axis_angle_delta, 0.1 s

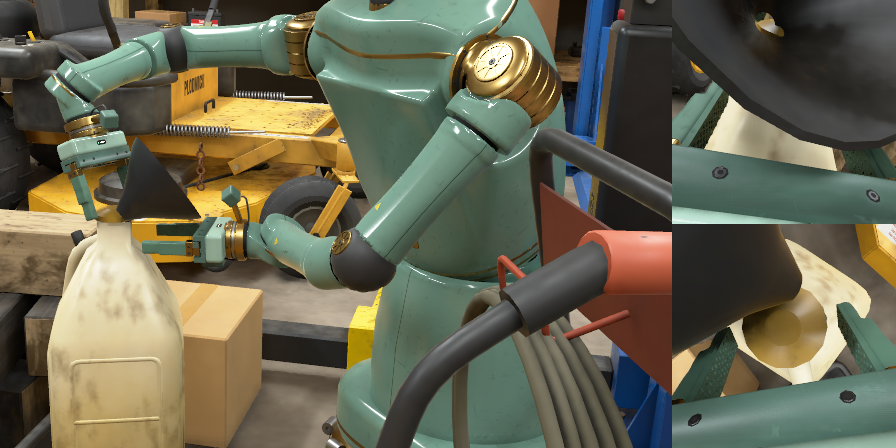R 560 -301 618, -14 38 -91, 94 35 0, 83. L 501 -254 568, 79 -62 -4, -62 -79 0, 86. Camera 1112 1127 1054, -55 -78 -29, -82 57 4

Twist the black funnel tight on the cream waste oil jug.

right position: 0.1 -0.7 0.8; rotation: 0.72 0.10 -0.69 0.1; gripper: 8.5
left position: -0.8 0.7 -0.1; rotation: 0.87 0.49 0.00 1.0; gripper: 9.0
